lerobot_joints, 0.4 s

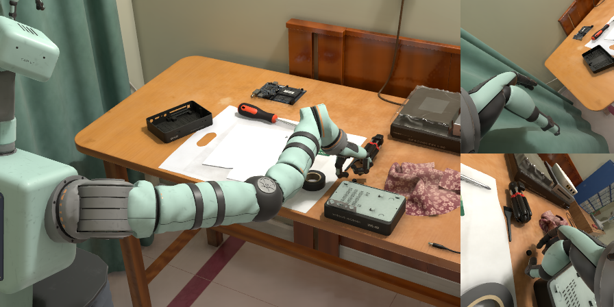R joints 73 54 -35 55 60 -90 88, 723 -460 16, 0 1 -100, 65 -76 0, 12, tips 14 22 91, 15 57 92, 5 36 63. L joints 127 94 -69 92 129 -108 64, 557 357 373, 0 0 -100, -100 0 0, 81, tips 13 10 103, 18 -89 104, 3 -89 105. Torso joints 110. Camera -574 -987 1017, 69 47 -55, 52 -85 -7
{"right_j1.pos": 72.8, "right_j2.pos": 53.9, "right_j3.pos": -34.7, "right_j4.pos": 54.6, "right_j5.pos": 60.2, "right_j6.pos": -90.1, "right_j7.pos": 87.6, "right_grip.pos": 15, "right_thumb_x.pos": 14.0, "right_thumb_y.pos": 22.1, "right_thumb_z.pos": 90.7, "right_index_x.pos": 14.5, "right_index_y.pos": 56.8, "right_index_z.pos": 91.6, "right_middle_x.pos": 5.0, "right_middle_y.pos": 36.4, "right_middle_z.pos": 62.7, "left_j1.pos": 126.6, "left_j2.pos": 93.6, "left_j3.pos": -69.4, "left_j4.pos": 92.4, "left_j5.pos": 129.0, "left_j6.pos": -107.6, "left_j7.pos": 63.7, "left_grip.pos": 100, "left_thumb_x.pos": 12.7, "left_thumb_y.pos": 10.3, "left_thumb_z.pos": 103.3, "left_index_x.pos": 17.8, "left_index_y.pos": -89.0, "left_index_z.pos": 104.3, "left_middle_x.pos": 3.4, "left_middle_y.pos": -89.5, "left_middle_z.pos": 105.3, "t1.pos": 110.4}

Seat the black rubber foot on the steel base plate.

{"right_j1.pos": 72.9, "right_j2.pos": 53.4, "right_j3.pos": -35.0, "right_j4.pos": 53.6, "right_j5.pos": 59.4, "right_j6.pos": -89.0, "right_j7.pos": 87.2, "right_grip.pos": 15, "right_thumb_x.pos": 14.0, "right_thumb_y.pos": 22.0, "right_thumb_z.pos": 90.7, "right_index_x.pos": 14.5, "right_index_y.pos": 56.4, "right_index_z.pos": 91.6, "right_middle_x.pos": 5.0, "right_middle_y.pos": 36.4, "right_middle_z.pos": 62.9, "left_j1.pos": 126.6, "left_j2.pos": 93.7, "left_j3.pos": -69.4, "left_j4.pos": 92.4, "left_j5.pos": 129.0, "left_j6.pos": -107.5, "left_j7.pos": 63.6, "left_grip.pos": 100, "left_thumb_x.pos": 12.7, "left_thumb_y.pos": 10.2, "left_thumb_z.pos": 103.3, "left_index_x.pos": 17.8, "left_index_y.pos": -89.0, "left_index_z.pos": 104.3, "left_middle_x.pos": 3.4, "left_middle_y.pos": -89.4, "left_middle_z.pos": 105.3, "t1.pos": 110.4}
